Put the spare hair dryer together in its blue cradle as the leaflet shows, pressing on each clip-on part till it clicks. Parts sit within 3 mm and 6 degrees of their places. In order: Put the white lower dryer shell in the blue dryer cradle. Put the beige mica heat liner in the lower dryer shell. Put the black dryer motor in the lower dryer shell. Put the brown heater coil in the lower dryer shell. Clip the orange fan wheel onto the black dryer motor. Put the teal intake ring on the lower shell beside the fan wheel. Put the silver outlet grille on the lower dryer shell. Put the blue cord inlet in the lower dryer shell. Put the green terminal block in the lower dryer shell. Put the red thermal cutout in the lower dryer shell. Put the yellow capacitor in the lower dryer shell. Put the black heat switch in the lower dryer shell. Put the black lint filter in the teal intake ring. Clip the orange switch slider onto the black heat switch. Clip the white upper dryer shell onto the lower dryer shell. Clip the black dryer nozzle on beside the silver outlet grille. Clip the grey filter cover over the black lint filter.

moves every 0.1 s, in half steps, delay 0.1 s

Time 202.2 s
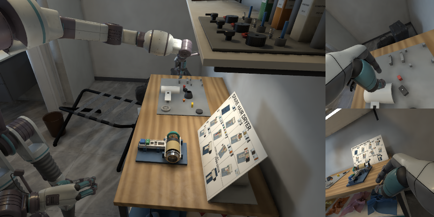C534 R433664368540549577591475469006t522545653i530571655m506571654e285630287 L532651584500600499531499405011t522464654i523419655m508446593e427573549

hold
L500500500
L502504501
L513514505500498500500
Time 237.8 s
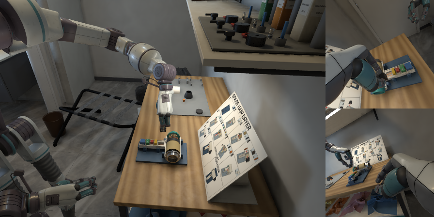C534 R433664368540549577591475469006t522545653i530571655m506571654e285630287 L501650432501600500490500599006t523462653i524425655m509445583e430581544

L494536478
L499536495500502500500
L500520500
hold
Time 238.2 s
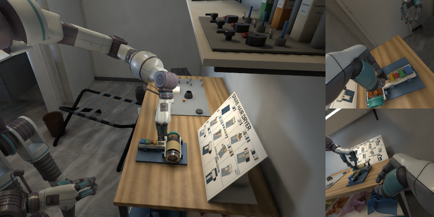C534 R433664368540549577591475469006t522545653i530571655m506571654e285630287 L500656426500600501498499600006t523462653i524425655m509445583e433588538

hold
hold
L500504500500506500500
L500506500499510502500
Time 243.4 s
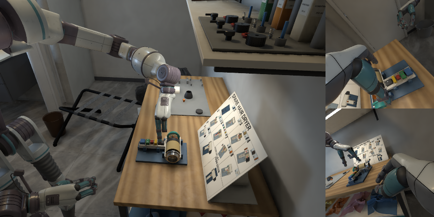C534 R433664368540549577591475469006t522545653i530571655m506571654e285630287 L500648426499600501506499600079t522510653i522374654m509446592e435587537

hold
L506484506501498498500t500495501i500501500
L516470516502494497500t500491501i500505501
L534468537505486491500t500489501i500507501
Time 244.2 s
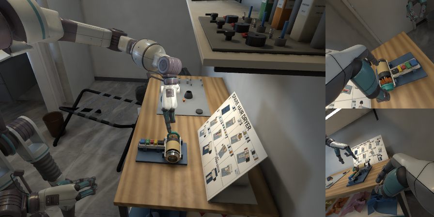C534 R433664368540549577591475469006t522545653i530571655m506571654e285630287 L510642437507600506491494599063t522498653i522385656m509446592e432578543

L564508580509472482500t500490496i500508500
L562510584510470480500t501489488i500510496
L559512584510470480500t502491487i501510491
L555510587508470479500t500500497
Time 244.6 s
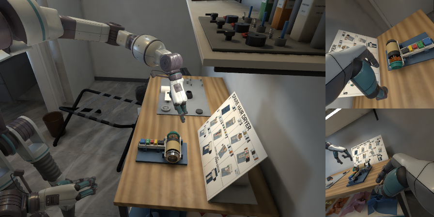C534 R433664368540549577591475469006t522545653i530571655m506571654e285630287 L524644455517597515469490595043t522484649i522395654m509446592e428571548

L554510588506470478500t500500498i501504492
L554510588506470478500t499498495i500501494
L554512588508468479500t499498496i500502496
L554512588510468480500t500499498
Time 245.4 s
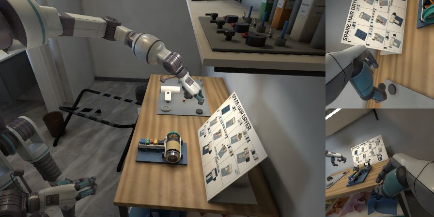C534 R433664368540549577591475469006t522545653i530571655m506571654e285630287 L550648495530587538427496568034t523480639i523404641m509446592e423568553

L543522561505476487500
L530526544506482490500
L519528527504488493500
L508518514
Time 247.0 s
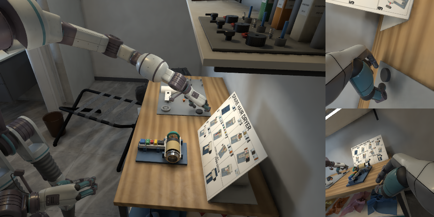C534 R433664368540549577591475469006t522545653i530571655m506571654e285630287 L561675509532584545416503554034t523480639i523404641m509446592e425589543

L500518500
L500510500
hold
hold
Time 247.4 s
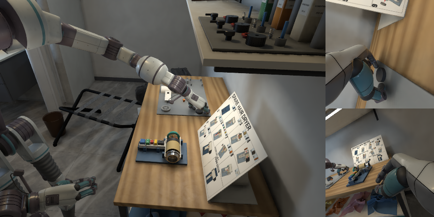C534 R433664368540549577591475469006t522545653i530571655m506571654e285630287 L561678509532583545416503554034t522479639i523404641m509446592e425591542

Lt502501500
L500504500
L500498500
L500492500t503501501
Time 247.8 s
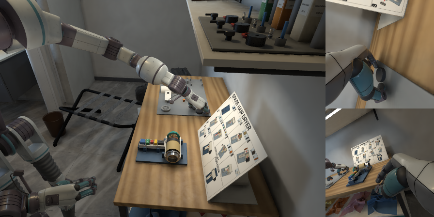C534 R433664368540549577591475469006t522545653i530571655m506571654e285630287 L561679509532583545416502554034t522479639i523404641m509446592e425591542

hold
Lt500500501
Lt499500500
Lt499498496i500502497
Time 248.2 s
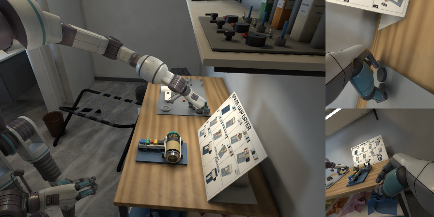C534 R433664368540549577591475469006t522545653i530571655m506571654e285630287 L561678509532583545416503554035t524480640i523404641m509446592e425590543

Lt500495494i501505494
Lt500495495
Lt501496497i501504497
Lt500497499i500503499
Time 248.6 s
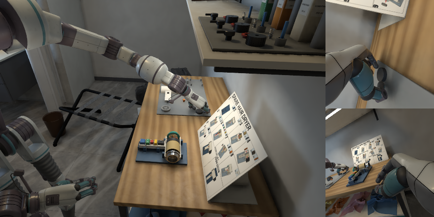C534 R433664368540549577591475469006t522545653i530571655m506571654e285630287 L561678509532583545416503554028t524476634i524408636m509446592e425590543

Li500505500
Lt500498500i501505500
Lt500497500i500505500
Lt501495500i501505500
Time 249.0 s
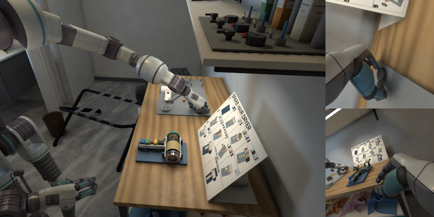C534 R433664368540549577591475469006t522545653i530571655m506571654e285630287 L561678509532583545416503554023t524473633i525413635m509446592e425590543

Lt500496500i500505500
Lt500499499i500502499
Lm500500497
Lm500501496
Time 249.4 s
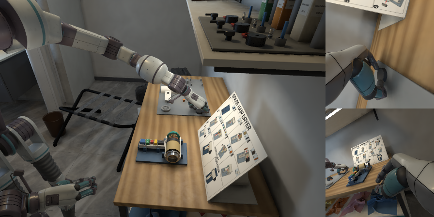C534 R433664368540549577591475469006t522545653i530571655m506571654e285630287 L561677509532583545416503554021t524472634i525416636m509446592e425590543

hold
L500498500m500500496
L500492500
L502484501
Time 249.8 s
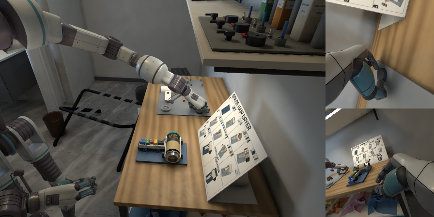C534 R433664368540549577591475469006t522545653i530571655m506571654e285630287 L561677509532583545416503554021t524472633i525415635m509446588e425590543

L502476501
L500470500
L500468500
L500470500
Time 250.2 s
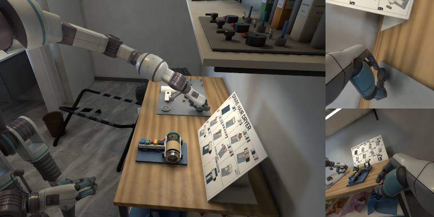C534 R433664368540549577591475469006t522545653i530571655m506571654e285630287 L561673509532583545416503554021t524472633i525415635m509446586e425588544

L501482498
hold
hold
L499500502
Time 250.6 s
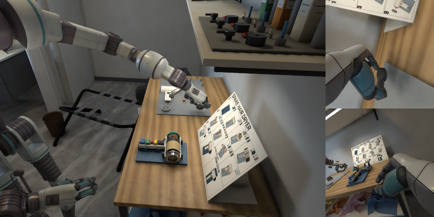C534 R433664368540549577591475469006t522545653i530571655m506571654e285630287 L561669509532583545416503554021t524472633i525415635m509446586e425585545

L497496501
L495484497495500501500
L491472492489498503500
L483468485480494509500
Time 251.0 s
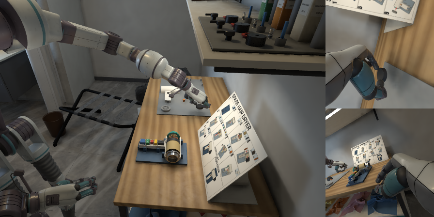C534 R433664368540549577591475469006t522545653i530571655m506571654e285630287 L560667509532585543416504554021t524472633i525415635m509446586e424582547

L473474479471492513500
L470480475467492513500
L467486473466492514500
L465492472465490516500
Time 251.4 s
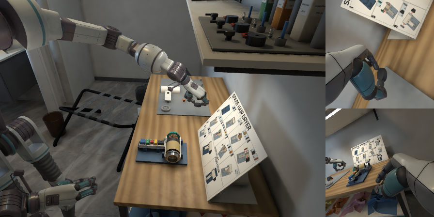C534 R433664368540549577591475469006t522545653i530571655m506571654e285630287 L555662504524593529413507549021t524472633i525415635m509446586e423577550

L467492473465490516500
L466498468463492515500
L462498466463492515500
L460502462464490518500
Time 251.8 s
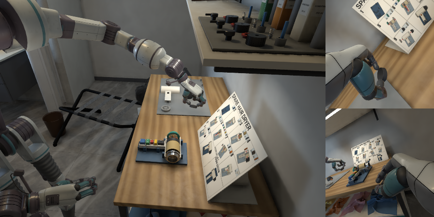C534 R433664368540549577591475469006t522545653i530571655m506571654e285630287 L546661496511599503409509540021t524472633i525415635m509446586e421570554

L458504456464490518500
L454508444465492516500
L449508437465492516500
L451506434464490513500
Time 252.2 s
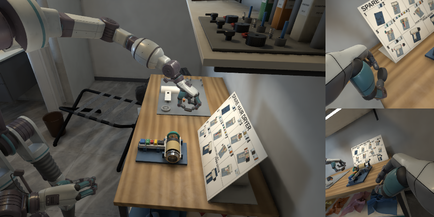C534 R433664368540549577591475469006t522545653i530571655m506571654e285630287 L538662486501598481406507533021t524472633i525415635m509446586e419568555

L455504431464488513500
L461504437462488512500
L465502442463488511500
L470502449464488509500
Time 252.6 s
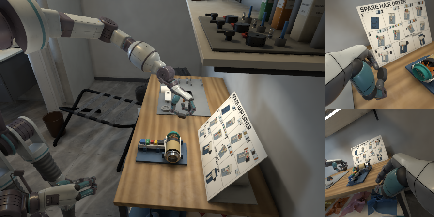C534 R433664368540549577591475469006t522545653i530571655m506571654e285630287 L528662471494590456403505523021t524472633i525415635m509446586e417569556

L472500453464488509500
L473502456463488511500e467554497
L476502455463488508500e458572491
L477508456463488508500e451588485
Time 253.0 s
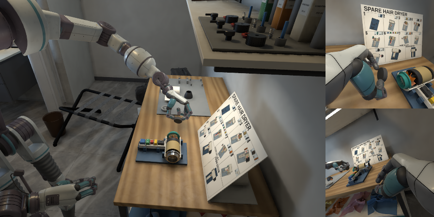C534 R433664368540549577591475469006t522545653i530571655m506571654e285630286 L522661460494575434401503513021t524472633i525415635m509446586e412576556

L478518459465488507500
L483530462474490505500
L489538468484494504500
L495538474
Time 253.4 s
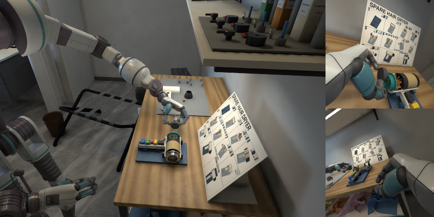C534 R433664368540549577592475469006t522545653i530571655m506571654e285630286 L518664451496557418400500505021t524472633i525415635m509446586e402594552

L497534482
L498522492
hold
hold
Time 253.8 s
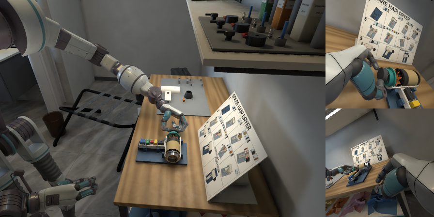C534 R433664368540549577591475469006t522545653i530571655m506571654e285630287 L517671447497554416400499504021t524472633i525415635m509446586e400603547

L498504496496498500500t500498500i500503499m500500499
L494510494493496500500
L492512493493496500500
L496504495495496501500
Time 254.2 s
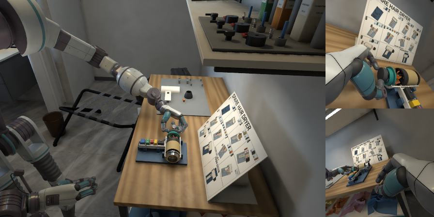C534 R433664368540549577592475469006t522545653i530571655m506571654e285630287 L516672446498552415400499502020t524471634i525415635m509446585e398606546

hold
L500502500
hold
hold
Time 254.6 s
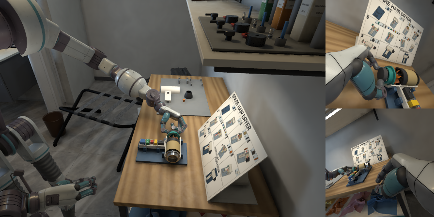C534 R433664368540549577591475469006t522545653i530571655m506571654e285630287 L516672445499550413400499501020t524471634i525415635m509446585e397608545

L501500498498502499500
hold
L499502495
L500500493
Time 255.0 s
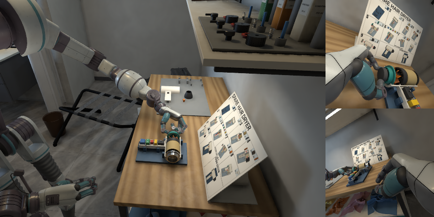C534 R433664368540549577591475469006t522545653i530571655m506571654e285630287 L516672445498549413400499501020t524471634i525415635m509446585e396610544

L499500490
L500498488
L499500486
L498500487
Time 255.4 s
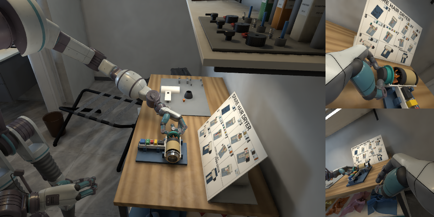C534 R433664368540549577591475469006t522545653i530571655m506571654e285630287 L516672443498549413400499501020t524471634i525415635m509446585e397609544

L500498493
hold
hold
hold
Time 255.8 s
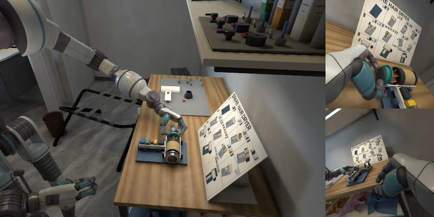C534 R433664368540549577591475469006t522545653i530571655m506571654e285630287 L516672442498549413400499501020t524471634i525415635m509446585e398609544

Lt500500499i500502500
Lt501500500i500501500
Lt500501500i500499500
hold
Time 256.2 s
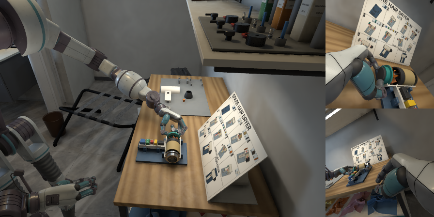C534 R433664368540549577591475469006t522545653i530571655m506571654e285630287 L516672441498549413400499502020t524471633i525415636m509446585e398609544

Lt500502500i500498499
Lt500502501i500498500
Lt500507501i499495500
Lt499509505i499492503m500500504
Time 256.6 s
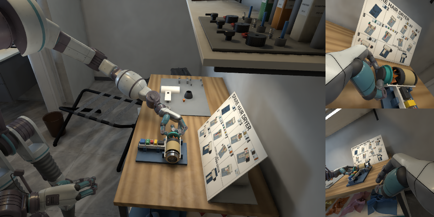C534 R433664368540549577591475469006t522545653i530571655m506571654e285630287 L516672441498549413400499502022t523472633i525413635m509446585e398609544

Lt499509506i499493503m500500506
Lt500503502i499496502m500500506
Lt501499499
Lt501497498m500500502
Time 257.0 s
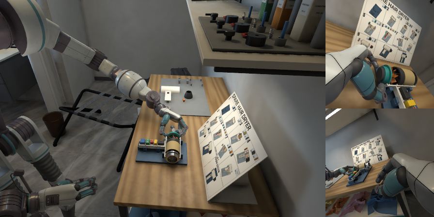C534 R433664368540549577591475469006t522545653i530571655m506571654e285630287 L516672441498549413400499501035t522481639i524406638m509446591e398609544

hold
hold
hold
hold
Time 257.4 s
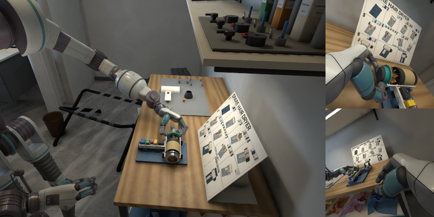C534 R433664368540549577591475469006t522545653i530571655m506571654e285630287 L516672441498549413400499501032t524478637i524405638m509446593e398609544

L501500505
L502496513
L502494513
L502496508
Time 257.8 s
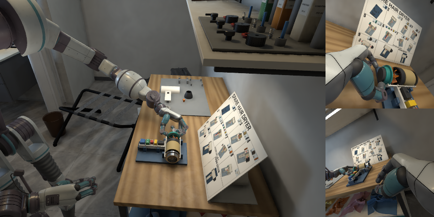C534 R433664368540549577591475469006t522545653i530571655m506571654e285630287 L516672442498549413400499501032t523478637i524405638m509446593e397609544

hold
hold
hold
Lt501497497i501504497
